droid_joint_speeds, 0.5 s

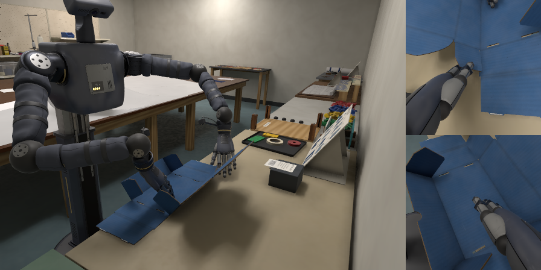R joints 39 31 -47 91 68 -89 9, 446 -122 848, -59 -2 -81, 62 63 -47, 30, tips 56 104 75, 27 143 97, 6 154 101, -17 145 95, -40 123 85. L joints 82 47 -113 80 104 -37 -32, 557 250 826, -10 16 -98, -54 82 19, 28, tips 55 -104 75, 26 -144 97, 4 -150 106, -18 -145 97, -40 -123 85. Torso joints 733. Base. Camera 1035 -721 1347, -48 81 -34, 85 52 3

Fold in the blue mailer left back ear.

[0.00, 0.00, 0.00, 0.00, 0.00, 0.00, 0.00, 0.72, 0.000, 0.000, 0.000, 0.000, 0.000, 0.000, -0.003, -0.001, 0.002, 0.001, -0.002, 0.002, 0.000, 0.000, 0.000, 0.44, -0.19, -0.31, 0.43, -0.44, -0.44, 1.38, 0.70, 0.000, 0.000, 0.000, 0.001, 0.001, 0.002, 0.000, 0.000, 0.000, 0.000, 0.000, 0.000, 0.000, 0.000, 0.000, -0.002, 0.000, 0.000, 0.000]
